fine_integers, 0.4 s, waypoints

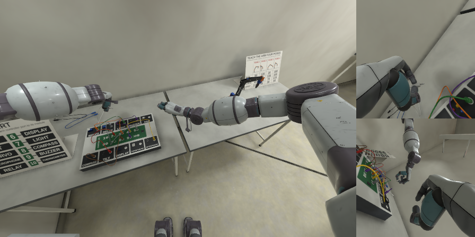R 694 102 155, 58 59 -56, -3 70 71, 6, tips 24 39 133, 26 77 135, 9 54 93. L 719 492 142, -1 32 -95, -99 -15 -4, 0, tips 23 -43 133, 27 -68 135, 9 -56 78. Base. Head 0 51. Camera 133 0 741, 63 0 -78, 0 -100 0
69356,10170,15514,2798,23490,9924,618,2419,3906,13325,2633,7714,13543,882,5414,9265,71865,49228,14235,-21864,18726,3207,0,2346,-4335,13292,2735,-6830,13538,892,-5603,7821,0,0,0,2,8879

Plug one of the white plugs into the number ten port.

69805,10253,15314,2812,23603,9811,636,2411,3913,13323,2633,7704,13545,882,5399,9247,65824,41570,14638,-17981,19128,4838,0,2449,-5306,12811,2931,-5844,12959,895,-5605,7813,-2,4,-2,-14,8850
